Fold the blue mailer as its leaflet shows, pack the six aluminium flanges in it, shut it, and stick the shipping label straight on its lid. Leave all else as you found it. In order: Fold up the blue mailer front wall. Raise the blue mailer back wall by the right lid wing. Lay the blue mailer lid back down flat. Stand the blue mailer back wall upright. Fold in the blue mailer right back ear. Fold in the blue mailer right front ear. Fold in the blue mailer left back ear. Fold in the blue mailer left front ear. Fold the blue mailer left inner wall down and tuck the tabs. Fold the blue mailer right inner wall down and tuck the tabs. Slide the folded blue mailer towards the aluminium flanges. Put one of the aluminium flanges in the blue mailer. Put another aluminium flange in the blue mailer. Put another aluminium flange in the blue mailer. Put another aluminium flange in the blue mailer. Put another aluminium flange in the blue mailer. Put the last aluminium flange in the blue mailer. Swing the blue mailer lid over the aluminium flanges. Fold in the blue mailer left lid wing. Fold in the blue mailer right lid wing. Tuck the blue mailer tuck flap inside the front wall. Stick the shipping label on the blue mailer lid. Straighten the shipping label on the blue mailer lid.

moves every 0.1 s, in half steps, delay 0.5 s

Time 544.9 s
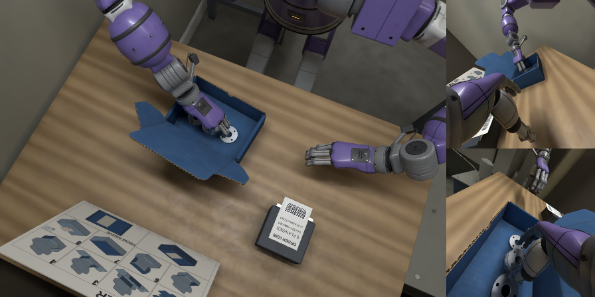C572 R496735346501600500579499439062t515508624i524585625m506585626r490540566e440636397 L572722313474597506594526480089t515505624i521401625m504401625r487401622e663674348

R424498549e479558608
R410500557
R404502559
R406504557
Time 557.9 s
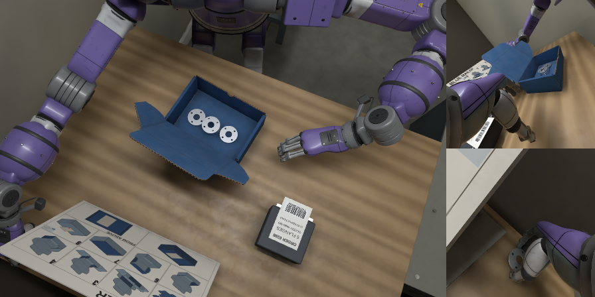C572 R375744262500600500477500403046t515512624i524572625m506574625r490540563e410696353 L554721321474597497596526511089t515505624i521401625m504401625r487401622e630674382

R500506500t500515499i500494499m500494499r500501498
R500494500t500513499i500495499m500495499r500501499
R502484502t500511499i500496499r500501499
R502480506t500510499r500501499
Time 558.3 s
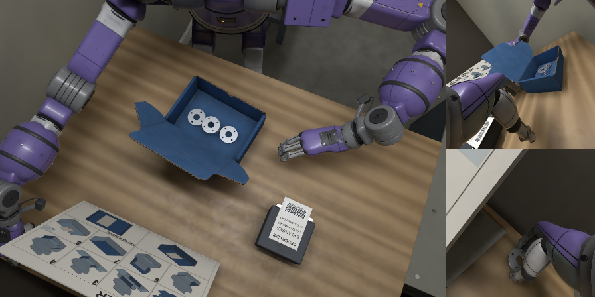C572 R375744262500600499477499403046t515511624i523571625m506573625r490540559e410696353 L554721321474597497596526511089t515505624i521401625m504401625r487401622e630674382

R506484516t500509500m500495499r500502499
R510490524t500508500i499497500m500496499r500501500
R510494522
Rr500499501
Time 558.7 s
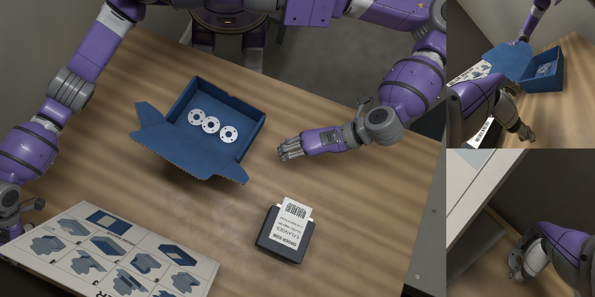C572 R375743262500600500477500403046t515511624i524571625m506574626r490541557e410696353 L554722320474597497596526511089t515505624i521401625m504401625r487401622e630674382

Rr500499501
Rt500508499i500497499
Rr500500501
Rr500500501 B499501499
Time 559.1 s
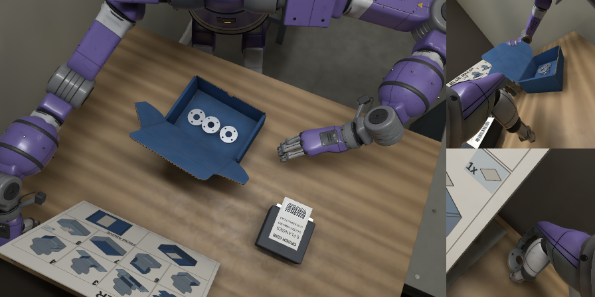C572 R376740266499600499477499403047t515511625i524572625m506574626r490543556e408700357 L554721321474597497596526511089t515505624i521401625m504401625r487401622e630674382

Rt500507500 B497505496
Rr500500501 B495510492
B492515487
B489520483
